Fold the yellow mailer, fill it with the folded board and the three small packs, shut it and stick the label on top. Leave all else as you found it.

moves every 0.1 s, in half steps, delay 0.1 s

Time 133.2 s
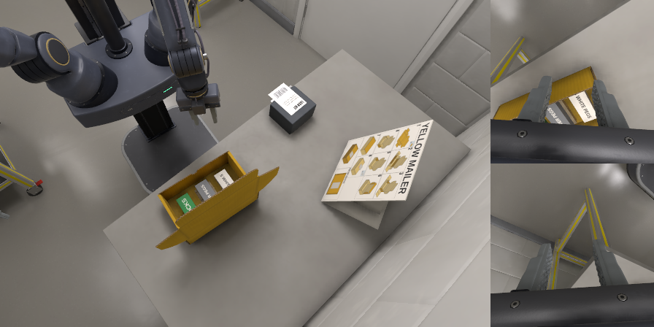C567 R344692287515599493527502596045e345585352 L470698367508599489599493508044e450578419

R503542503e502544499 L501544502e500544497
R501550502e501546494 L501552502e501546492
R500548503e501546494 L500550503e501546492
R500542503e499542498 L500542503e500542500
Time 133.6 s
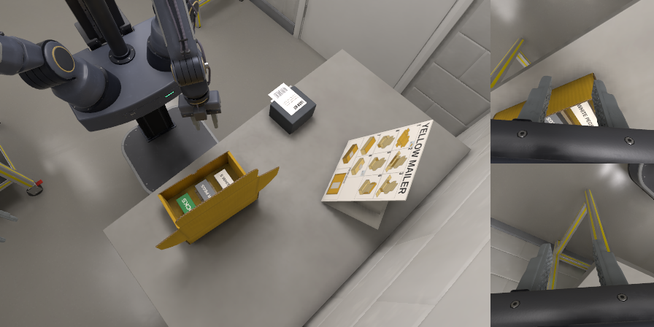C567 R344701287515599493527502596045e345593351 L470707367508599489599493508044e450586418

R501538502e500542500 L501538504e500542500
R500538503e500542500 L501540504e500542500
R501534502e500540503 L500536503e500540503
R500524503e501536507 L501526502e499536511
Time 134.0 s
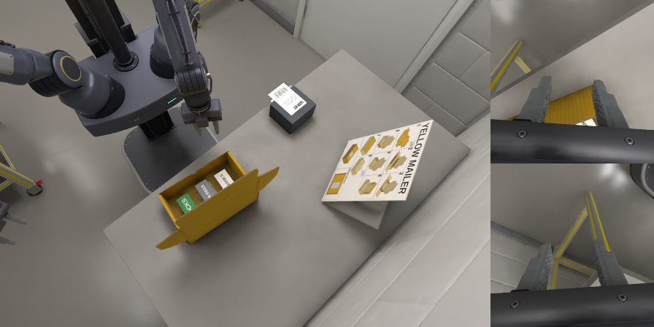C567 R344710287515599493527502596045e345602351 L470716367508599489599493508044e450595418

R500506503
hold
L500498503
hold
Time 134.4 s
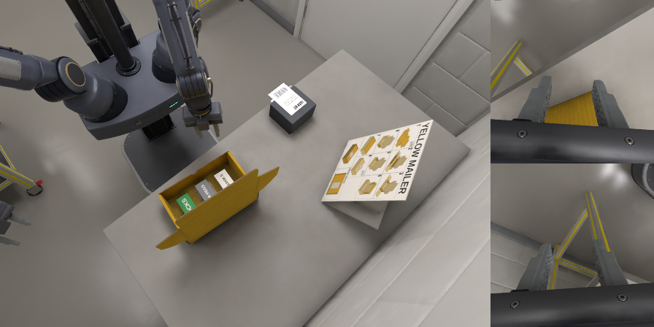C567 R344713287515599493527503596045e345607352 L470719367508599489599493508044e450600420

hold
R518494500500496500500 L512486495498506501500
R539486496502492499500 L526470484498512501500
R569474492500488497500 L545448470498522504500
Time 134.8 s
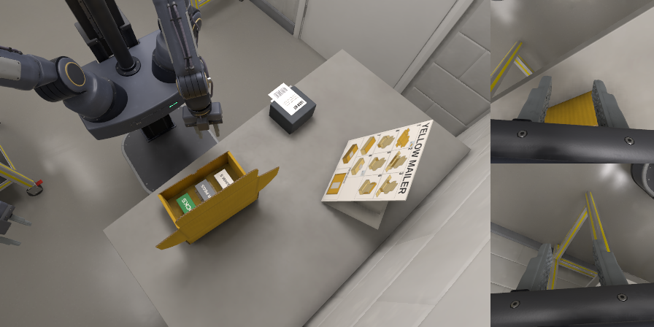C567 R345713287515599494526502597045e345607352 L470719367508599489600493507044e451599420

R592468488500484497500 L559430458497530505500
R608462486500480497500 L571416451495534507500
R614460483502478496500 L576410450495536507500
R611462483502478496500 L574412451492538506500
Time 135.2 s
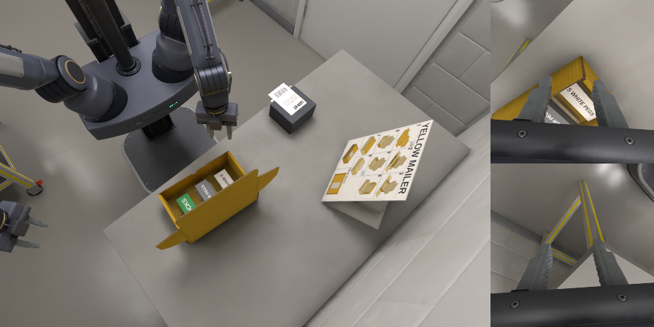C567 R364707284518598496515501599045e349606352 L482704358502599485599496487044e462599426

R612462482502478496500 L574410451492540506500
R615462479502478496500 L576414450495542507500
R611464477502478496500 L574424446495542507500
R610462482502478496500 L575438437494544508500
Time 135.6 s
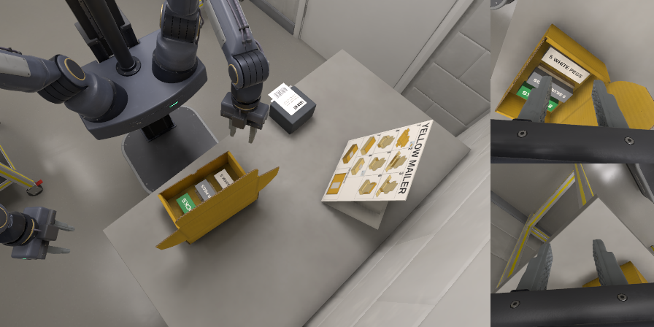C567 R388699280520598501498499600045e355608347 L499685347492598482591500458044e472602424

R609460484503476495500 L574454430492546509500
R609458487502472493500 L567486431492548509500
R612456490502468493500 L557512437494546508500
R610456491502468493500 L535528455495534507500
